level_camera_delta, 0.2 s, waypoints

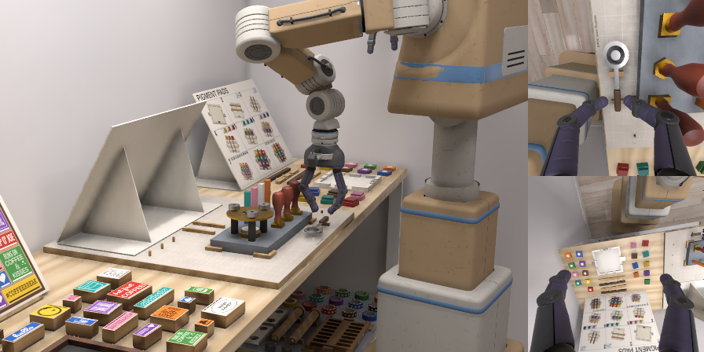R 317 139 2069, 0 100 0, -56 0 -83, 126, tips 0 -74 146, 0 74 147. L 138 474 1684, 0 100 0, -93 0 38, 21, tips 0 19 146, 0 -19 147. Base. Camera 540, 0 23 97, 100 -1 0

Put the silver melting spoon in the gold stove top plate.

R500500500 L500506501500500500501t500500500i500500500 B500500500
